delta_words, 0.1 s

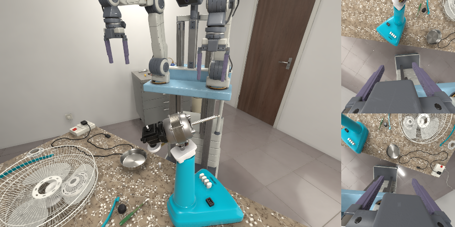R -246 119 773, 0 100 0, -94 0 34, 80. L 153 160 607, 0 100 0, -94 0 34, 80. Camera 666, -1 46 89, 100 2 0

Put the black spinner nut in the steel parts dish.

R left 1 down 16 near 16 tipaway 0 close 6 L right 0
